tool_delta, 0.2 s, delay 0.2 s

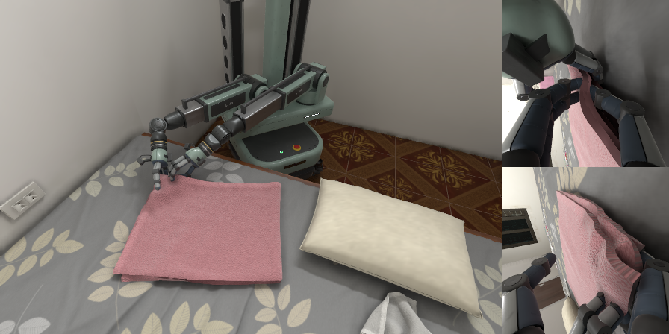R -316 716 564, 15 47 -87, -8 88 46, 86, tips 0 -52 146, 12 51 147, -12 52 147. L -284 722 624, -72 41 -56, 32 91 25, 2, tips 0 10 143, 12 -8 144, -12 -11 145. Camera 775, 1 73 69, 100 -1 0

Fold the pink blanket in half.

R500500500t500501500i500500500m500499500 L491489493513503500498t500479488i500516492m500520491
